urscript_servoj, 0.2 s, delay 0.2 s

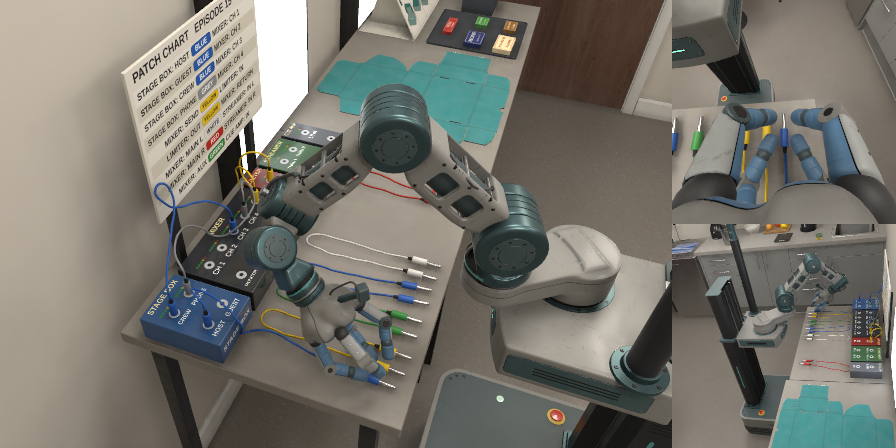R joints -36 19 39 106 -53 70 22, 345 281 907, -70 6 -71, 56 66 -50, 33, tips 0 -26 158, 26 0 158, 0 26 158, -26 0 158. Torso joints 589. Base. Camera 215 845 1758, 24 -69 -68, -94 -35 2
servoj([-0.6326, 0.3272, 0.6778, 1.8499, -0.9190, 1.2304, 0.3881])
rq_move(203)
set_thumb([0.000, -0.026, 0.158])
set_index([0.026, 0.000, 0.158])
set_middle([0.000, 0.026, 0.158])
set_ring([-0.026, 0.000, 0.158])
set_torso([0.589])
set_base([0.000, 0.000, 0.0000])

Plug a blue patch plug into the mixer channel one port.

servoj([-0.6308, 0.3153, 0.7109, 1.8302, -0.8927, 1.2217, 0.3610])
rq_move(206)
set_index([0.025, 0.000, 0.158])
set_middle([0.000, 0.025, 0.158])
set_ring([-0.025, 0.000, 0.158])
set_base([0.000, 0.000, -0.0001])
